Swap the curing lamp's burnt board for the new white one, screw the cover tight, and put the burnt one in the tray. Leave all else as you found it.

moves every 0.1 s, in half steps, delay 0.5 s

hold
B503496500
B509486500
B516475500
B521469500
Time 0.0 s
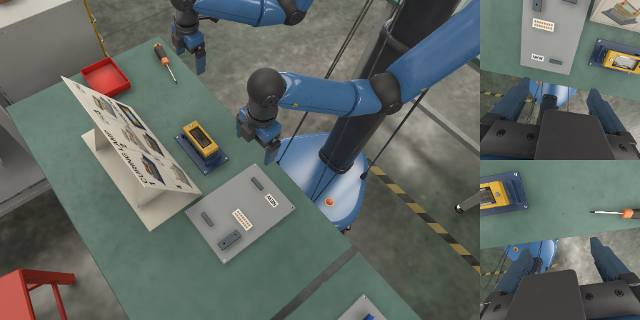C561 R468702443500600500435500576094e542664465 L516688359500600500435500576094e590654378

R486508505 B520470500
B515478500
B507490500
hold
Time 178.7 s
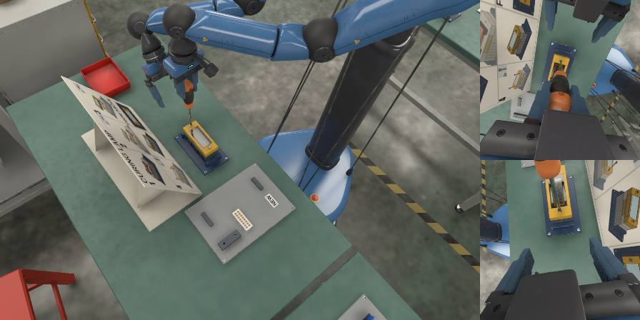C561 R456719420538582457424500435092e511659467 L469689403499600499564502576031e550634399

L502508500500444500500
L502510498502444500500
L502510498502444500500
L502508500500444500500
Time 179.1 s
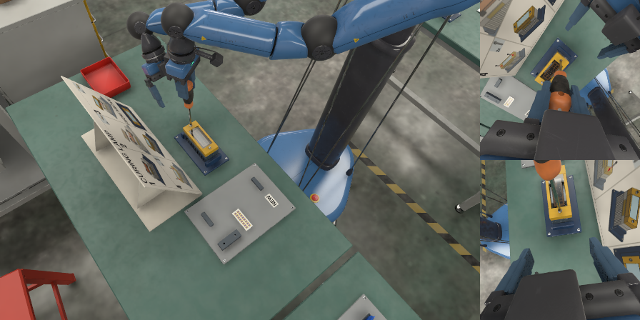C561 R456719420538582457424500435092e511659467 L469689403500600498527502596031e549633399

L502508500500444500500
L498510500500444498500
L498510500500444498500
L502510500500444500500
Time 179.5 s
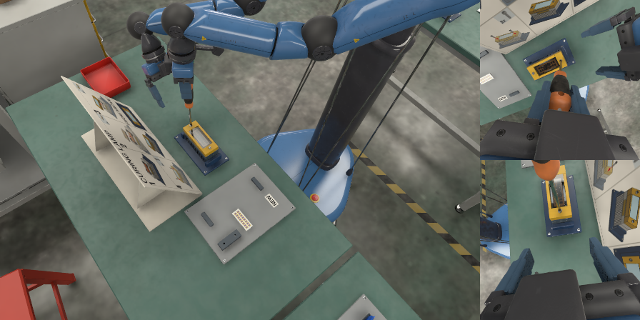C561 R456719420538582457424500435092e511659467 L469689403500600499485501599031e549634399

L504510500500444502500
L502510500500444500500
L502510500500444500500
L502508498502444500500
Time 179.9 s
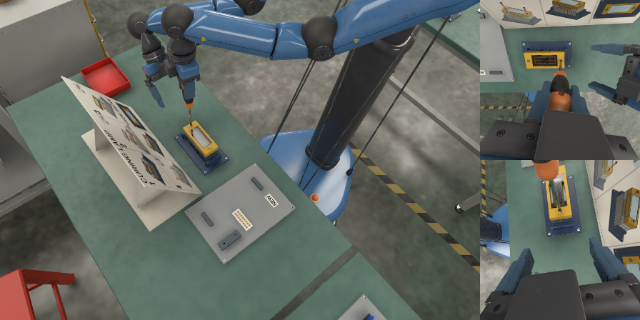C561 R457718420537582457424500435092e511659467 L469689403501600499445501584031e548632399

L502508498502444500500
L502510500500444500500
L502510500500444500500
L502510500500444500500
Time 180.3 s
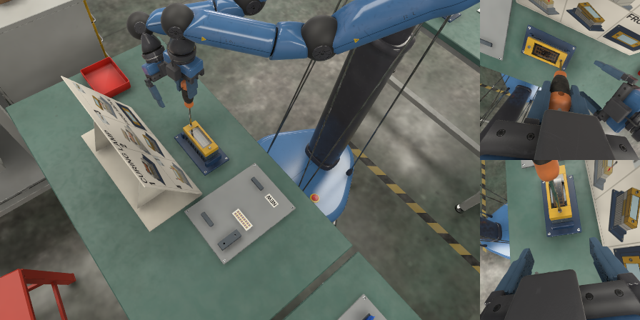C561 R457718420538582457424500435092e511659467 L469689403501600499416501554031e549633399

L498508500500444498500
L498508500500444498500
L502510500500444500500
L502510500500444500500
